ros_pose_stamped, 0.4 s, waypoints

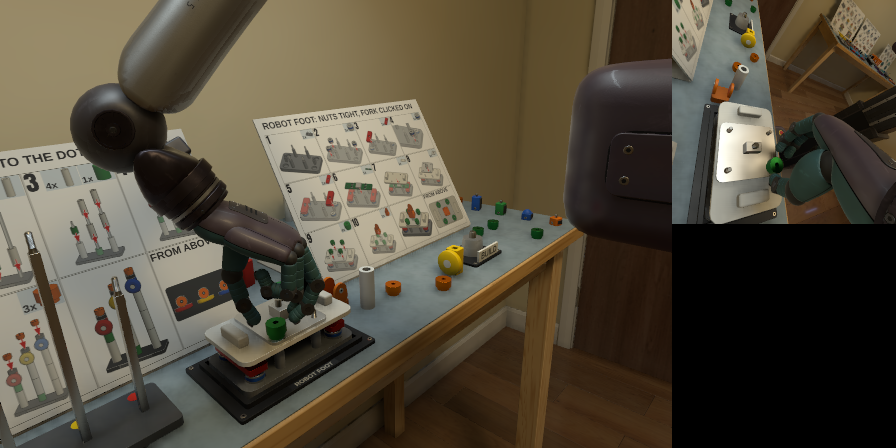R 430 156 88, 0 0 -100, -52 -85 0, 29, tips 14 25 124, 24 68 125, 6 68 125, -10 40 65, -21 39 58. Base. Camera 54 396 329, 71 -63 -31, -68 -73 -6
pose: {position: {x: 0.4301, y: 0.1555, z: 0.0875}, orientation: {x: 0.962, y: -0.273, z: -0.001, w: 0.002}}
gripper: {position: 0.0287}
thumb: {thumb_x: 0.0145, thumb_y: 0.0247, thumb_z: 0.1239}
index: {index_x: 0.0236, index_y: 0.0684, index_z: 0.1249}
middle: {middle_x: 0.0064, middle_y: 0.0684, middle_z: 0.1251}
ring: {ring_x: -0.0095, ring_y: 0.0399, ring_z: 0.0649}
little: {little_x: -0.0214, little_y: 0.0391, little_z: 0.0584}
base: {forward: 0.0000, left: 0.0000, turn_left: 0.000}

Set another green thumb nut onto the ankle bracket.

pose: {position: {x: 0.4453, y: 0.0485, z: 0.1063}, orientation: {x: 0.999, y: -0.040, z: 0.000, w: 0.002}}
gripper: {position: 0.0284}
thumb: {thumb_x: 0.0146, thumb_y: 0.0248, thumb_z: 0.1239}
index: {index_x: 0.0237, index_y: 0.0687, index_z: 0.1249}
middle: {middle_x: 0.0064, middle_y: 0.0683, middle_z: 0.1250}
ring: {ring_x: -0.0095, ring_y: 0.0398, ring_z: 0.0658}
little: {little_x: -0.0214, little_y: 0.0392, little_z: 0.0592}
base: {forward: 0.0001, left: 0.0000, turn_left: 0.000}
